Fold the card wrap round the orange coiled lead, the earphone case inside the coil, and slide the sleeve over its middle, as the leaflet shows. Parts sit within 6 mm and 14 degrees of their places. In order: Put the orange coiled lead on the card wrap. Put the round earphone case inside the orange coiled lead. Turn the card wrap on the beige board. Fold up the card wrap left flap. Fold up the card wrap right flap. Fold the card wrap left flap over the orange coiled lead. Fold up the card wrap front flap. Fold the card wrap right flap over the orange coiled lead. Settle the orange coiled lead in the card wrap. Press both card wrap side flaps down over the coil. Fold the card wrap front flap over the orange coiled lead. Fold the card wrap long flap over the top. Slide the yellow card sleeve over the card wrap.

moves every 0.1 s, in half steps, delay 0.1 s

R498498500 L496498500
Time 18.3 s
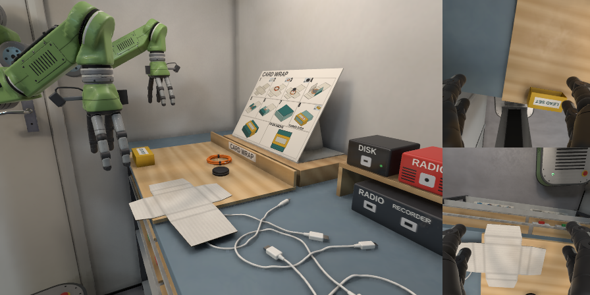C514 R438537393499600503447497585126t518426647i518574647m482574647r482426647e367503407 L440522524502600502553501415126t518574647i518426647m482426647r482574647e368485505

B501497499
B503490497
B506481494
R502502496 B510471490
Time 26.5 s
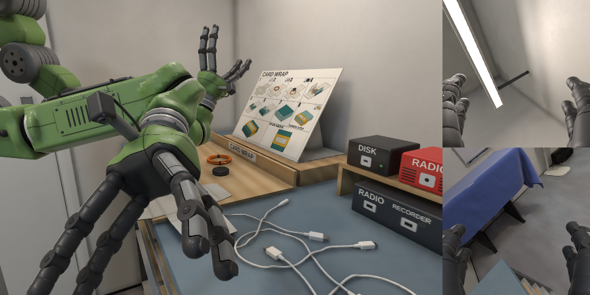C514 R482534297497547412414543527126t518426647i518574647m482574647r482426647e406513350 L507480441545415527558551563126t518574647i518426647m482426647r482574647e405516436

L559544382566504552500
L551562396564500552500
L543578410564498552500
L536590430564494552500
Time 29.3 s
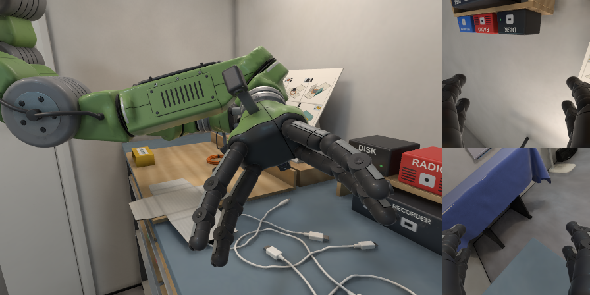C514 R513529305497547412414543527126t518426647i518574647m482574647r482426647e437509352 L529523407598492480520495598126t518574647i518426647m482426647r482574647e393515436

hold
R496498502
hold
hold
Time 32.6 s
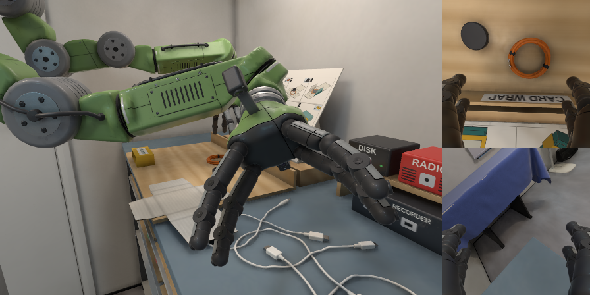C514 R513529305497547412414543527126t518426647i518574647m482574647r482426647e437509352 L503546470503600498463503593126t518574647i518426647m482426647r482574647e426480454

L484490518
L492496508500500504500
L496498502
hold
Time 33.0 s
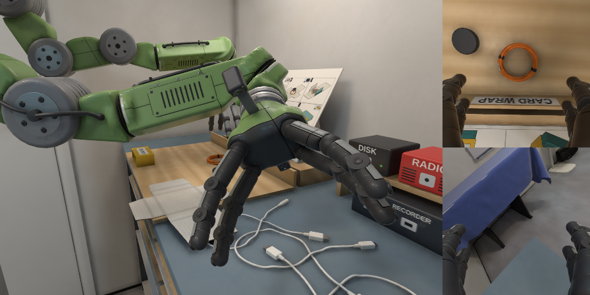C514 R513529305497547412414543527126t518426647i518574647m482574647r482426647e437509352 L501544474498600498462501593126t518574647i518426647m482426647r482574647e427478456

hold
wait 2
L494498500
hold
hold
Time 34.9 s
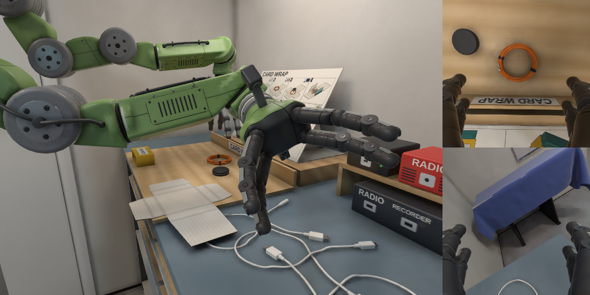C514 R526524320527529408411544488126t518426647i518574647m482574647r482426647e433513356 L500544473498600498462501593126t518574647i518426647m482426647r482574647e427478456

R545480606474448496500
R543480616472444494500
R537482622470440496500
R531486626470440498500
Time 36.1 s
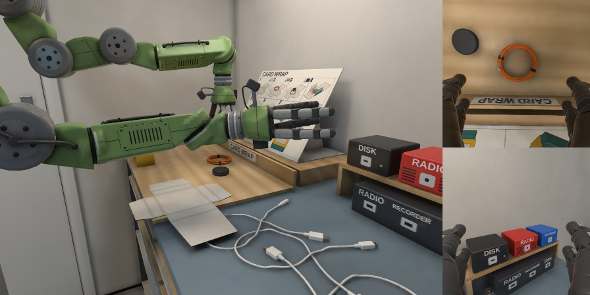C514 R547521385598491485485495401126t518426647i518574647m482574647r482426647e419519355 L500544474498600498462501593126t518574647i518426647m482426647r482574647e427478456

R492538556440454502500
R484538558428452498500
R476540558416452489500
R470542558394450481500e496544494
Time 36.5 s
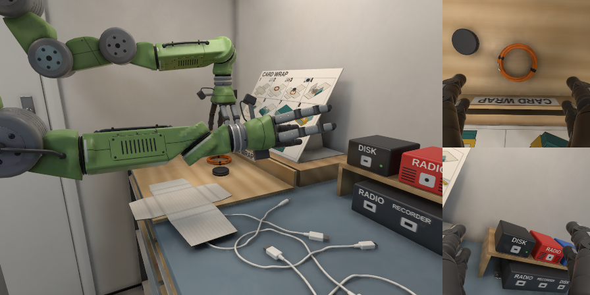C514 R546529399597494521516454413126t518426647i518574647m482574647r482426647e416521353 L500544474498600498462501593126t518574647i518426647m482426647r482574647e427478456

R470538552374452471500
R476528538374458465500
R488522514386472465500
R500508498398482467500
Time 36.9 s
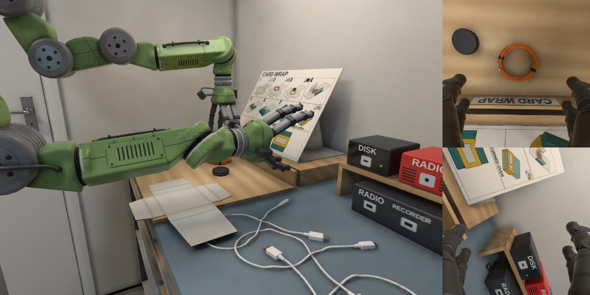C514 R540537410586510551521404483126t518426647i518574647m482574647r482426647e415527352 L500544474498600498462501593126t518574647i518426647m482426647r482574647e427478456

R510502486402488471500
R518502472400488477500
R522512458402486493500
R518522450418486511500
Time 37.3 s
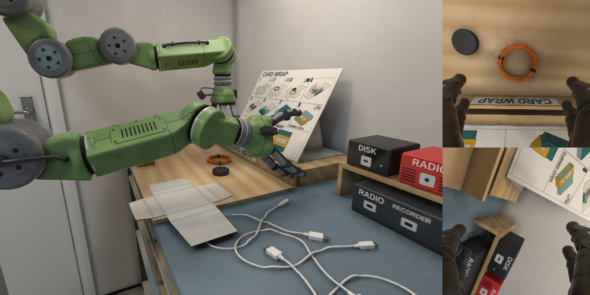C514 R542539407584529546500416554126t518426647i518574647m482574647r482426647e418525353 L500544474498600498462501593126t518574647i518426647m482426647r482574647e427478456

R506528452438488528500
R492528460456488538500
R480522468468486540500
R472516470474484540500
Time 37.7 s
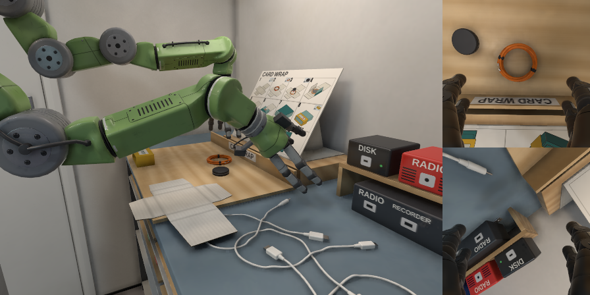C514 R544545398572561533502451587126t518426647i518574647m482574647r482426647e427521356 L500544474498600498462501593126t518574647i518426647m482426647r482574647e427478456

R468510472476482538500
R464502472478478538500
R464494468480478536500
R464488466480476532500
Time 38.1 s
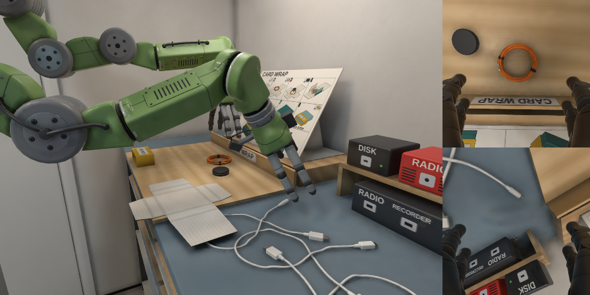C514 R538549392549583528500468595126t518426647i518574647m482574647r482426647e435516357 L500544474498600498462501593126t518574647i518426647m482426647r482574647e427478456

R464484466482476528500
R464482464482476526500
R466480462484478524500
R470478462484478522500
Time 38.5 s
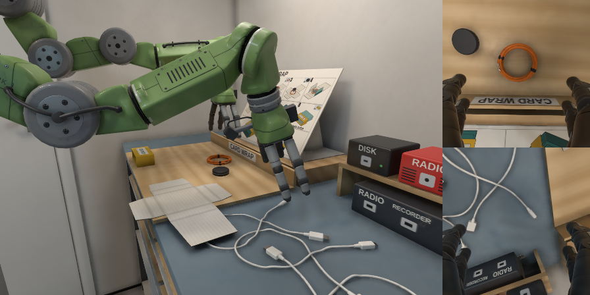C514 R530546384527594521489481598126t518426647i518574647m482574647r482426647e441510357 L500544474498600498462501593126t518574647i518426647m482426647r482574647e427478456

R474478464484478520500
R478478466486480516500
R480480466488482514500
R482480468488484512500
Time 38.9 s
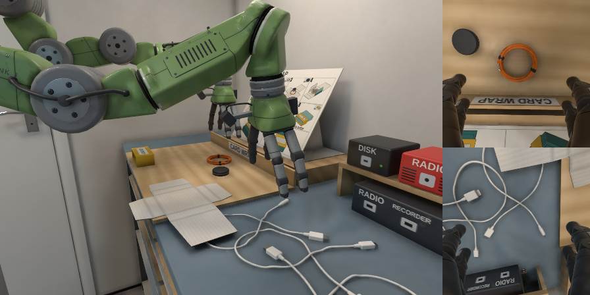C514 R525542376512598513476490597126t518426647i518574647m482574647r482426647e444505356 L500544473498600498462501593126t518574647i518426647m482426647r482574647e427478456

R486482472490486512500
R488484476490488510500
R490486478492490508500
R492488482494492504500
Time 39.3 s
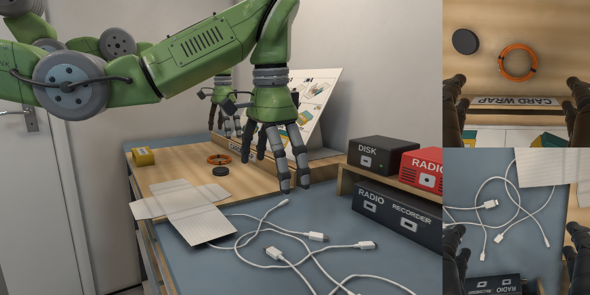C514 R522539369503600507466495594126t518426647i518574647m482574647r482426647e447500356 L500544473498600498462501593126t518574647i518426647m482426647r482574647e427478456

R494490486496494502500
R496494492496496502500
hold
hold
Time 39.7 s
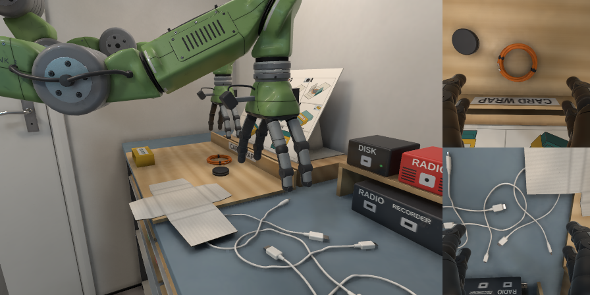C514 R521537366500600503462497592126t518426647i518574647m482574647r482426647e447498355 L500544473498600498462501593126t518574647i518426647m482426647r482574647e427478456

R496498502e504498502 L486526498t500499500i500501500m500501500r500499500e490532498
L476554496t500493500i500507500m500507500r500493500
L472570496t500488500i500512500m500512500r500488500
L480564498500500498500t500492501i500504501m500504501r500496501
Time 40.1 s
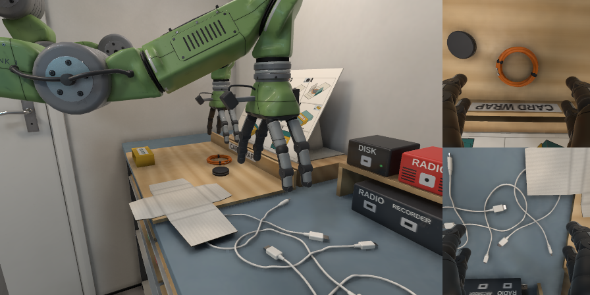C514 R521537366500600503462498592126t518426647i518574647m482574647r482426647e447498355 L498550473497600498462501593126t518571647i518429647m482429647r482571647e424483456

L484566498t500491502i500515503m500515503r500485503
L494558500t500504499i500501499m500501499r500499499
L498548500t500501498i500500498m500500498r500499498
L498534500t500500499i500497498m500497498r500503498
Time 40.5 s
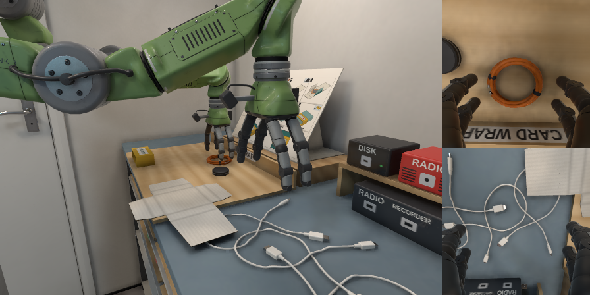C514 R521537366500600503462498592126t518426647i518574647m482574647r482426647e447498355 L496563473498600498462501593103t518561648i518442649m482442649r482558649e423490455

L496518500t500489501i500514501m500514501r500486501
L496506500t500475502i500537500m500537500r500464500
Lt500501499i500497499m500497499r500503499
Li500485498m500485498r500514498
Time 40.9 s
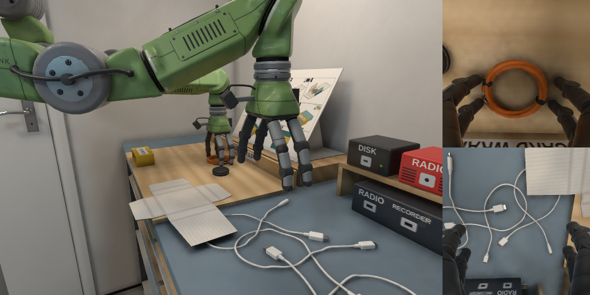C514 R521537366500600503462498592126t518426647i518574647m482574647r482426647e447498355 L496568473498600498462501593083t518551648i518452648m482453648r482548648e423491455

Lt500513498i500482497m500479497r500516497
Lt500503500i500495499m500491498r500503499
Lt500491500i500504500m500503500r500495500
Lt500488500
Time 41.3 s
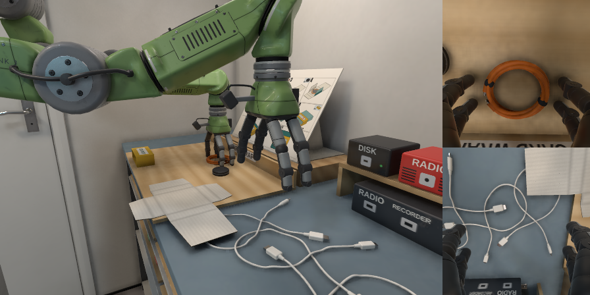C514 R521537366500600503462498592126t518426647i518574647m482574647r482426647e447498355 L496568473498600498462501593108t518562646i518437646m482437646r482562646e423492455

Lt500493500i500506501m500507501r500494501
Lt500501500i500505500m500506500r500494500
R498498500 L498498500i500505500m500505500r500495500
Lt500501500i500504500m500505500r500495500
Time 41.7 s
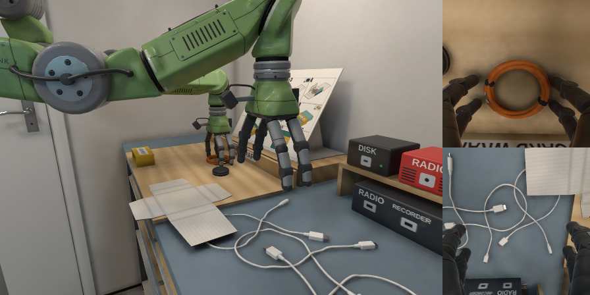C514 R521537366500600503462498592126t518426647i518574647m482574647r482426647e447498355 L496568473498600498462501593091t518552647i518444647m482445647r482554647e423492455

Lt500498500i500505500m500505500r500495500
Lt500497500i500505500m500505500r500495500
Lt500496500i500505500m500505500r500495500
Lt500496500i500505500m500505500r500495500
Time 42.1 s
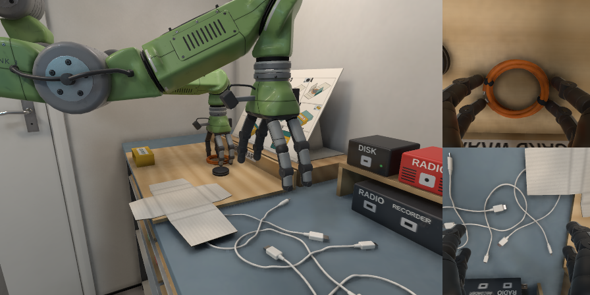C514 R521537366500600503462498592126t518426647i518574647m482574647r482426647e447498355 L496568473498600498462501593086t518552647i518450647m482450646r482549646e423492455

Lt500497500i500501500m500505500r500499500
Lt500497500m500505500
Lt500498500i500506500m500505500r500494500
Lt500493500i500514500m500512500r500486500
Lt500488499i500521498m500519498r500478498
Lt500487499i500521498m500520498r500478498
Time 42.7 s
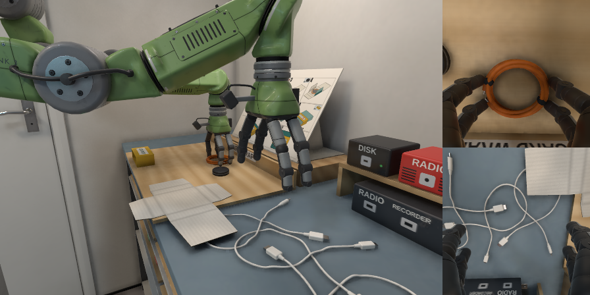C514 R521537366500600503462497592126t518426647i518574647m482574647r482426647e447498355 L496568473498600498462501593080t519548647i518452647m482455647r482547646e423492455

Lm500519498
L498490500
L496474498
L494452490500502500500
L490434478500504500500
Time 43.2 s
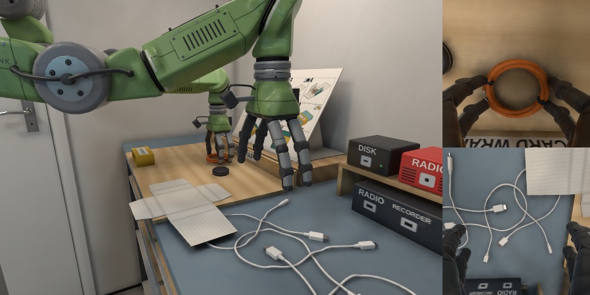C514 R521537366500600503462498592126t518426647i518574647m482574647r482426647e447498355 L496566473498600498462501592079t519548646i518453646m482456646r482546646e422491455

L486434454500514500500
L476450426500530500500
L469472406500544502500
L465488398500552502500
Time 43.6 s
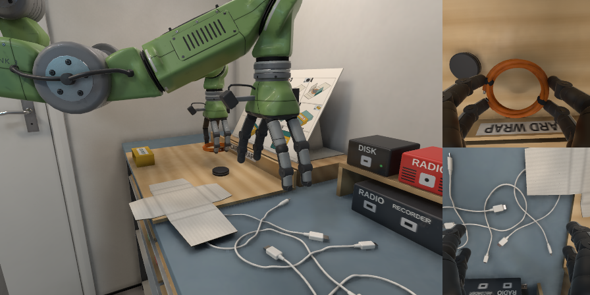C514 R521537366500600503462498592126t518426647i518574647m482574647r482426647e447498355 L493554464499600499472501596078t519547646i518453646m482456646r482546646e417488451

L465496396500554502500
L465500394498556502500
L465500394498556502500
L463502394498556502500
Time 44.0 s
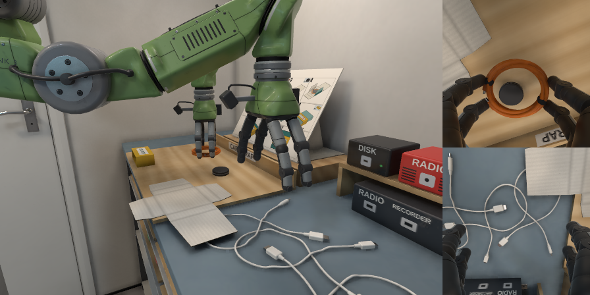C514 R521537366500600503462497592126t518426647i518574647m482574647r482426647e447498355 L485553443498600500510500600078t519547646i518453646m482456646r482546646e409490442

L465500394500554502500
L465500394500554500500
L467500398498552500500
L467506400498550502500
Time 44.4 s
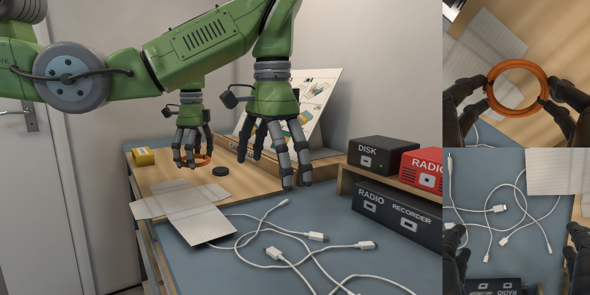C514 R521537366500600503462497592126t518426647i518574647m482574647r482426647e447498355 L477553422498600501547500588078t519547646i518453646m482456646r482546646e403492435

L471518412498538502500
L474534428498520500500
L482532454498508500500
L490516482
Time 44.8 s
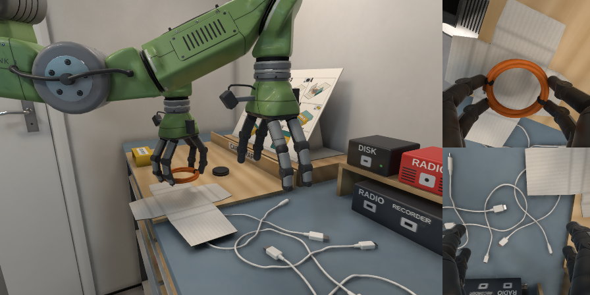C514 R521537366500600503462497592126t518426647i518574647m482574647r482426647e447498355 L470557404498600502569500572078t519547646i518453646m482456646r482546646e400494430

hold
hold
hold
hold
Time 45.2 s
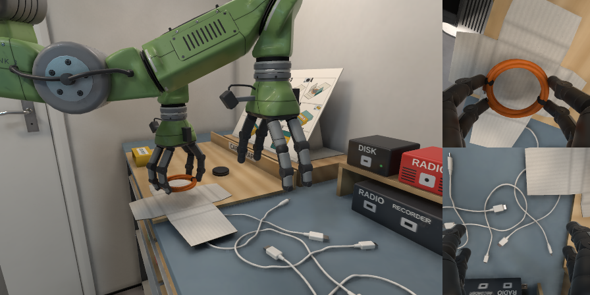C514 R521537366500600503462497592126t518426647i518574647m482574647r482426647e447498355 L469559402498600501570501572078t519547646i518453646m482456646r482546646e400495429

L502514500500498500500
L504528498500496500500
L504534498500496500500
L504528500
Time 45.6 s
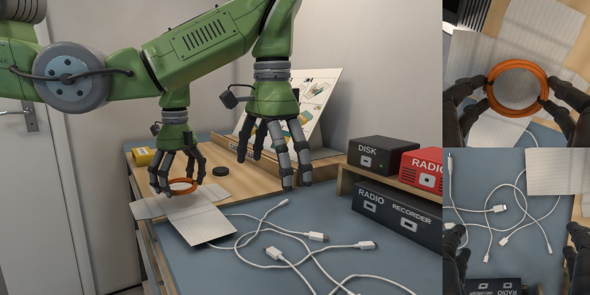C514 R521537366500600503462497592126t518426647i518574647m482574647r482426647e447498355 L470562401497600501569501573078t519547646i518453646m482456646r482546646e401496429

L502522500500498498500
L498516500
hold
hold
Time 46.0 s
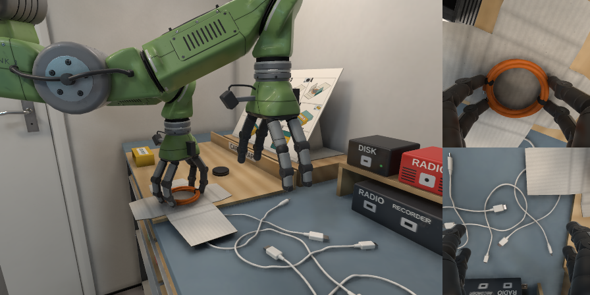C514 R521537366500600503462497592126t518426647i518574647m482574647r482426647e447498355 L471567401498600501568501574078t519547646i518453646m482456646r482546646e402498428

L498498502
hold
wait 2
L498498500t500494500i500510500m500509500r500489500
Lt500499500i500500501m500500501r500500501
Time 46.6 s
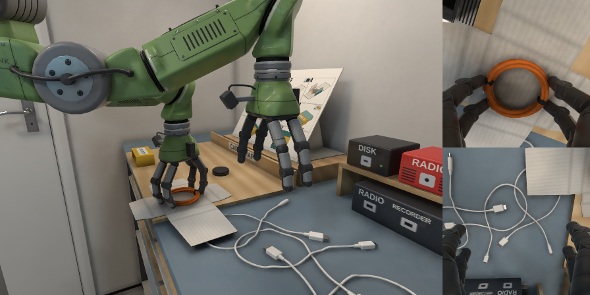C514 R521537366500600503462497592126t518426647i518574647m482574647r482426647e447498355 L471568401498600501568500574079t519547646i518453646m482456646r482546646e402498428

Lt500501500i500499500m500499500r500501500
Lt500502500i500499500m500499500r500501500
Lt500502500i500499500m500499500r500502500
Lt500503500i500498500m500498500r500502500
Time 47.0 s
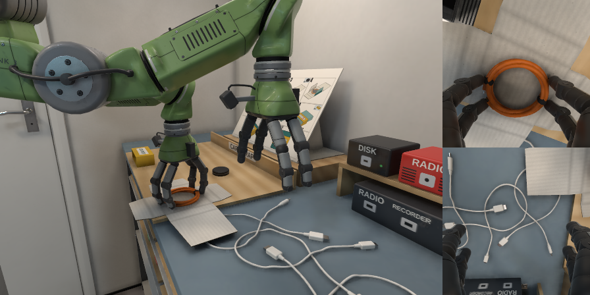C514 R521537366500600503462497592126t518426647i518574647m482574647r482426647e447498355 L471568401498600501568500574083t519550646i518451647m482454647r482548647e402498428

Lt500507500i500492500m500490500r500508500
Lt499506500i500494500
Lt499503500r500505500
hold
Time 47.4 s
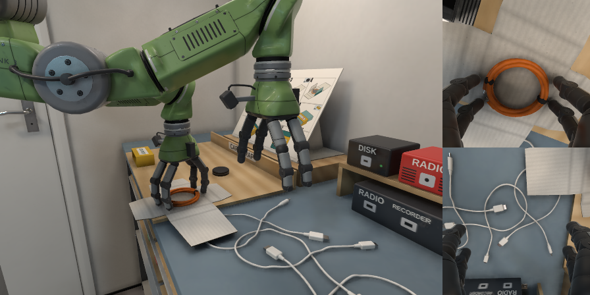C514 R521537366500600503462497592126t518426647i518574647m482574647r482426647e447498355 L471567401498600501568500574095t519556647i518444647m482445647r482555647e402498428

hold
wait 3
L498482500
L498460500
L498434504500498500500
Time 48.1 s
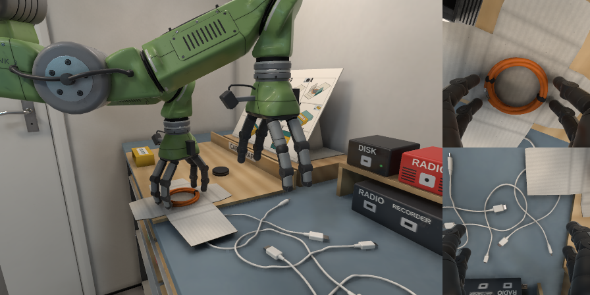C514 R521537366500600503462497592126t518426647i518574647m482574647r482426647e447498355 L471565401498600501568500574095t518556647i518444647m482444647r482556647e402498428

L500420512500492500500
L516430538500474500500e514474510
L530454564500454502500e526484516
L539476580500442502500e534488520
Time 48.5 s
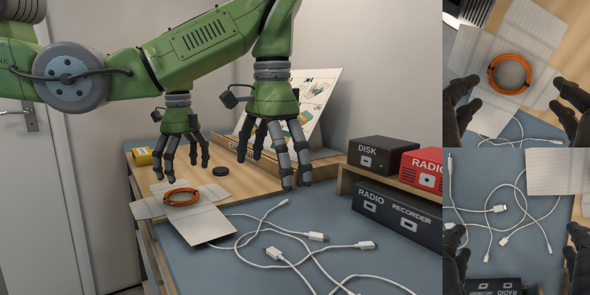C514 R521537366500600503462497592126t518426647i518574647m482574647r482426647e447498355 L474551406498600501558500582095t518556647i518444647m482444647r482556647e402492429

L541488586500440502500e534488522
L543492584500438500500
L541492582502438498500
L539492582502438498500
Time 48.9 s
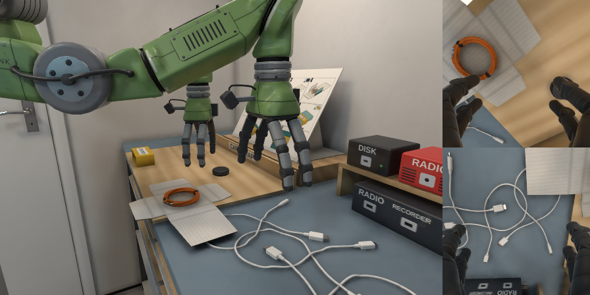C514 R521537366500600503462497592126t518426647i518574647m482574647r482426647e447498355 L484549422497600499517501599095t518556647i518444647m482444647r482556647e409490434

L539490586500438500500
Re502498500 L539488586500438500500e544492532
L537490580502444498500
L524494550502464498500
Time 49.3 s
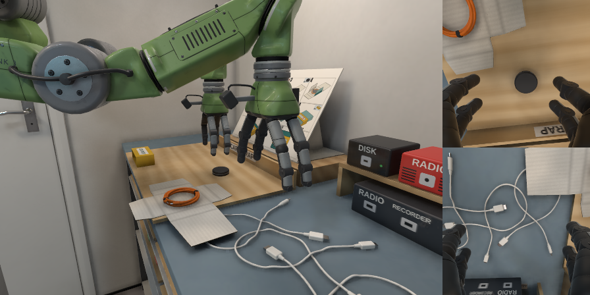C514 R521537366500600503462497592126t518426647i518574647m482574647r482426647e447498355 L494547438497600498473501596095t518556647i518444647m482444647r482556647e417486440

hold
L496498502
hold
hold
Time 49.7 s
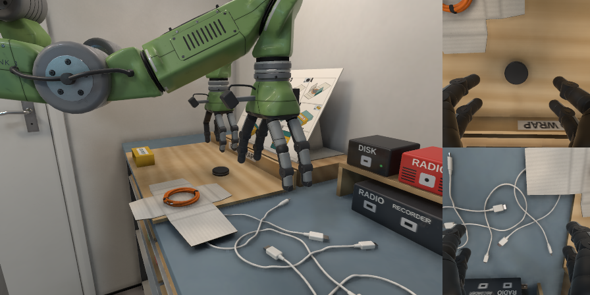C514 R521537366500600503462497592126t518426647i518574647m482574647r482426647e447498355 L497547443498600498462501593095t518556647i518444647m482444647r482556647e420486442

hold
L500532500t500491500i500505500m500505500r500496500
L500566500t500485500i500510500m500510500r500490500
L496582500i500511500m500511500r500489500
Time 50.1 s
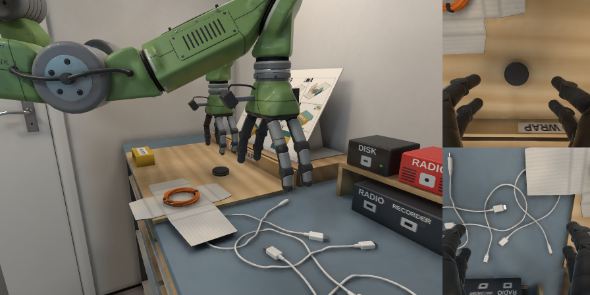C514 R521537366500600503462497592126t518426647i518574647m482574647r482426647e447498355 L497551442498600498463501593088t518551647i518447647m482447647r482554647e420487442

L496574500t500494500i500511500m500511500r500489500
L496560500i500505500m500504500r500496500
L498544500t500498500i500504500m500505500r500495500
L498524500t500504500i500505499m500506499r500494499
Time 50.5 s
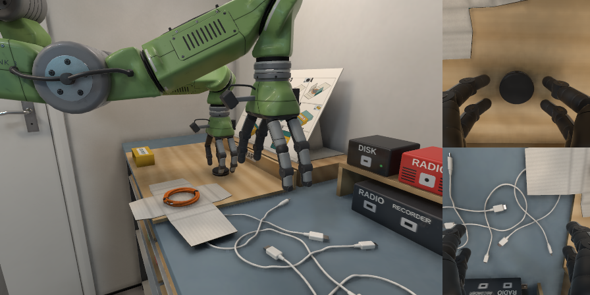C514 R521537366500600503462497592126t518426647i518574647m482574647r482426647e447498355 L497565442497600498463500593068t518541647i518458647m482457647r482543647e421493442

Lt500499500i500502500m500502500r500498500
Lt500496500i500504500m500504500r500496500
Lt500489499i500510499m500509499r500491499
Lt500498500i500502500m500503500r500497500
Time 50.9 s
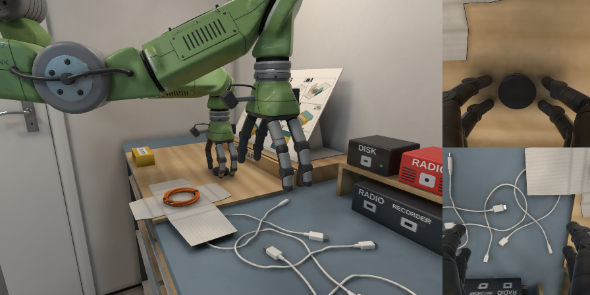C514 R521537366500600503462497592126t518426647i518574647m482574647r482426647e447498355 L497568442498600499463501593061t518539647i518462647m482462647r482538647e421494442

Lt500496500i500505500m500505500r500495500
Lt500496500i500504500m500504500r500496500
Li500505500m500505500r500495500
Lt500495500i500505500m500505500r500495500
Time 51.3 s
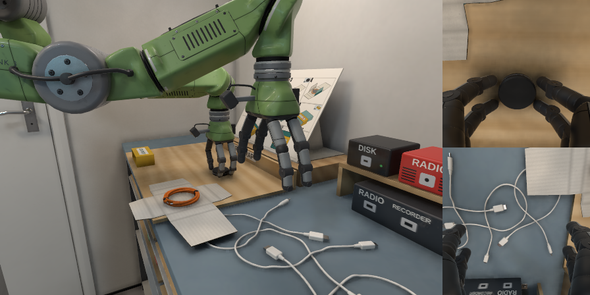C514 R521537366500600503462497592126t518426647i518574647m482574647r482426647e447498355 L497568442498600499463501593048t518533646i518469646m482469646r482531646e421495442

Lt500495500i500504500m500504500r500495500
Lt500495500i500504500m500504500r500496500
Lt500495500i500504500m500504500r500495500
Lt500499500i500501500m500501500r500499500
Lt500496499i500506499m500506499r500494499
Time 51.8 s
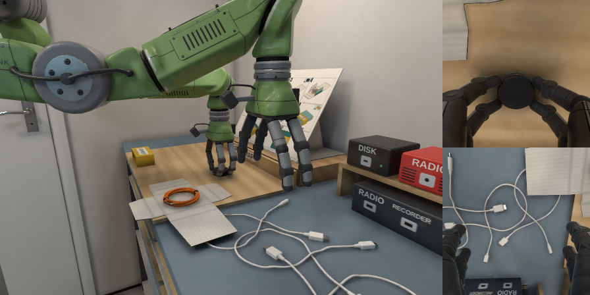C514 R521537366500600503462497592126t518426647i518574647m482574647r482426647e447498355 L497567442498600499463501593039t518527647i518472647m482473647r482527647e421495442

Lt500494498i500511497m500511497r500490497
hold
hold
L496480500i500509498m500509498
L494460496
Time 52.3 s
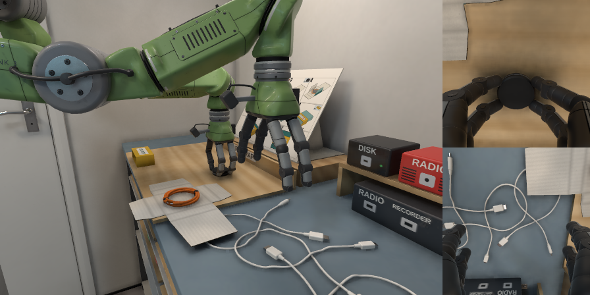C514 R521537366500600503462497592126t518426647i518574647m482574647r482426647e447498355 L497567442498600499463501593036t518527646i518474646m482474646r482526646e421495442

L488438482500504500500
L476428462500512500500
L462444434500532500500
L449470410500550500500t500494499i500505499r500495499
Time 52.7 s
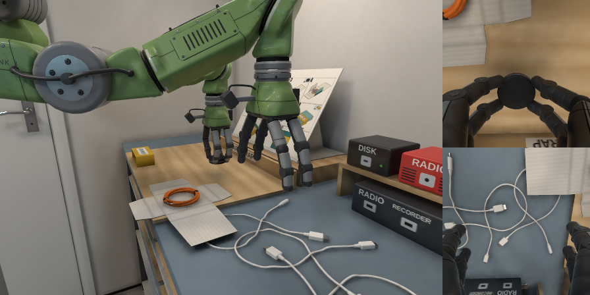C514 R521537366500600503462497592126t518426647i518574647m482574647r482426647e447498355 L494555437499600499469501595033t518526646i518477646m482475646r482523645e418491441

L441490398500560502500
L441498396500562502500
L443504396500560502500
L445508400498554502500
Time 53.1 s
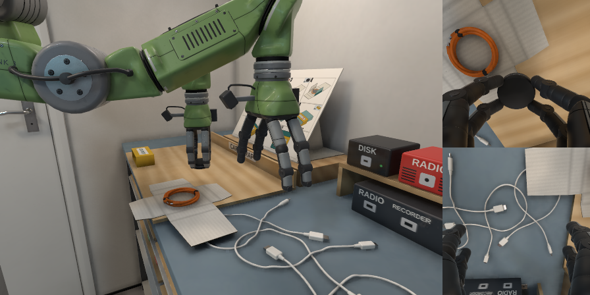C514 R521537366500600503462497592126t518426647i518574647m482574647r482426647e447498355 L481553417499600500510500600034t519526646i518476646m482475646r482524646e408493434

L453524412498538502500
L462536432498520502500
L476528462
L490510488500502500500
